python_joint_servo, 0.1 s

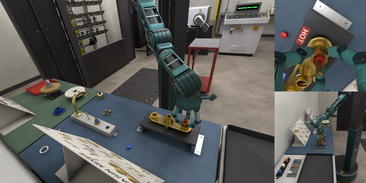R joints -82 50 31 27 -111 45, 105 488 121, 0 0 -100, 77 64 0, 31, tips 0 -23 152, 21 12 153, -21 12 152. Torso joints 845. Base. Camera 408 827 568, -23 -81 -54, -94 34 -10
arm.servo_j([-1.423, 0.873, 0.544, 0.475, -1.932, 0.782])
arm.gripper.move(0.031)
arm.move_thumb(0.000, -0.023, 0.152)
arm.move_index(0.021, 0.012, 0.153)
arm.move_middle(-0.021, 0.012, 0.152)
torso.move(0.845)
base.move(0.000, 0.000, 0.000)

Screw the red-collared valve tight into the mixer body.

arm.servo_j([-1.417, 0.843, 0.604, 0.509, -1.928, 0.857])
arm.gripper.move(0.023)
arm.move_thumb(0.000, -0.019, 0.150)
arm.move_index(0.014, 0.008, 0.150)
arm.move_middle(-0.015, 0.008, 0.149)
